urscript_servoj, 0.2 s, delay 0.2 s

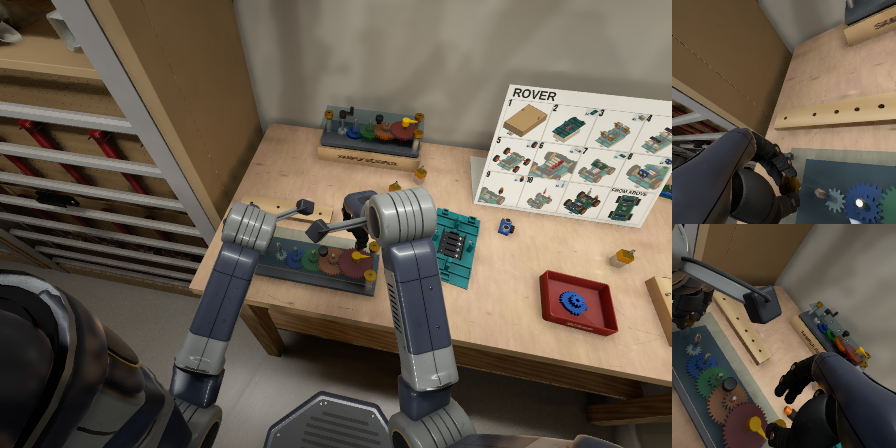R joints -58 26 27 104 -14 -90 0, 440 47 164, 0 0 -100, 91 42 0, 29, tips 15 25 124, 24 69 125, 6 69 125, -10 40 66, -21 39 60. L joints 66 4 -71 111 -21 -85 41, 435 258 82, 0 0 -100, -78 -63 0, 13, tips 15 -32 125, 24 -60 126, 6 -60 125, -10 -41 61, -22 -40 55. Torso joints 655. Base. Head 12 55. Camera 102 16 685, 56 12 -82, 21 -98 0
servoj([-1.0139, 0.4481, 0.4661, 1.8180, -0.2479, -1.5625, 0.0043]) # right
rq_move(177) # right
set_thumb([0.015, 0.025, 0.124]) # right
set_index([0.024, 0.069, 0.125]) # right
set_middle([0.006, 0.069, 0.125]) # right
set_ring([-0.010, 0.040, 0.066]) # right
set_little([-0.021, 0.039, 0.060]) # right
servoj([1.1467, 0.0762, -1.2392, 1.9413, -0.3692, -1.4900, 0.7242]) # left
rq_move(221) # left
set_thumb([0.015, -0.032, 0.125]) # left
set_index([0.024, -0.060, 0.126]) # left
set_middle([0.006, -0.060, 0.125]) # left
set_ring([-0.010, -0.041, 0.061]) # left
set_little([-0.022, -0.040, 0.055]) # left
set_torso([0.655])
set_base([0.000, 0.000, 0.0000])
set_head([0.2094, 0.9608])

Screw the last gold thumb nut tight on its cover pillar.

servoj([-1.0129, 0.4500, 0.4661, 1.8159, -0.2482, -1.5625, 0.0035]) # right
set_thumb([0.015, 0.024, 0.124]) # right
set_index([0.023, 0.069, 0.125]) # right
set_little([-0.022, 0.039, 0.060]) # right
servoj([1.2092, 0.0116, -1.2119, 1.9534, -0.3199, -1.4011, 0.5234]) # left
rq_move(255) # left
set_thumb([0.015, -0.035, 0.124]) # left
set_index([0.023, -0.057, 0.125]) # left
set_middle([0.006, -0.059, 0.124]) # left
set_ring([-0.010, -0.041, 0.063]) # left
set_little([-0.021, -0.039, 0.057]) # left
set_base([0.000, 0.000, -0.0001])
set_head([0.2079, 0.9593])
